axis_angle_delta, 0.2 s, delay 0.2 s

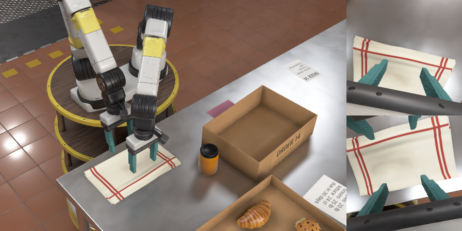R 426 -259 81, 14 0 -99, 0 -100 0, 75. L 547 -260 80, -7 1 -100, 0 -100 -1, 75. Camera 1465 -942 1281, -57 50 -65, 65 76 1

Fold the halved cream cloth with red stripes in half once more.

right position: -0.2 0.0 -4.6; rotation: -0.21 -0.41 0.89 0.1; gripper: 5.1
left position: -0.2 -0.1 -4.7; gripper: 5.1
